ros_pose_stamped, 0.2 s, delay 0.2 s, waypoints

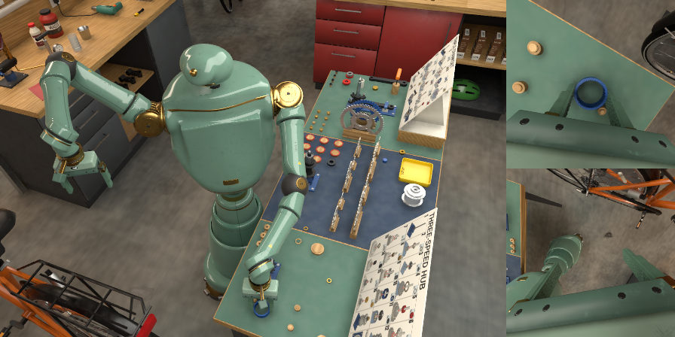R 306 -420 1269, 0 0 -100, 0 -100 0, 110. L 594 44 869, 20 -5 -98, -26 -97 0, 54. Base. Camera 1147 38 2143, -68 4 -73, 13 99 -8
right_pose: {position: {x: 0.3058, y: -0.4196, z: 1.2690}, orientation: {x: -1.000, y: -0.001, z: -0.002, w: 0.000}}
right_gripper: {position: 0.1100}
left_pose: {position: {x: 0.5942, y: 0.0443, z: 0.8694}, orientation: {x: 0.986, y: -0.129, z: 0.102, w: 0.012}}
left_gripper: {position: 0.0541}
base: {forward: 0.0000, left: 0.0000, turn_left: 0.000}

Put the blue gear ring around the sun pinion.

right_pose: {position: {x: 0.3052, y: -0.4190, z: 1.2701}, orientation: {x: -1.000, y: -0.002, z: 0.000, w: 0.000}}
left_pose: {position: {x: 0.5942, y: 0.0443, z: 0.8894}, orientation: {x: 0.987, y: -0.129, z: 0.097, w: 0.012}}
left_gripper: {position: 0.0461}
base: {forward: 0.0001, left: 0.0001, turn_left: 0.000}
